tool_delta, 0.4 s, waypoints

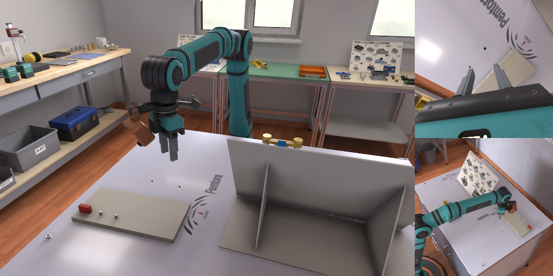R -108 395 661, 1 100 0, 58 -1 -81, 44. Base. Camera 520, 0 47 88, 100 0 0

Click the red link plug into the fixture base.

R318480502500499441500 B500500500
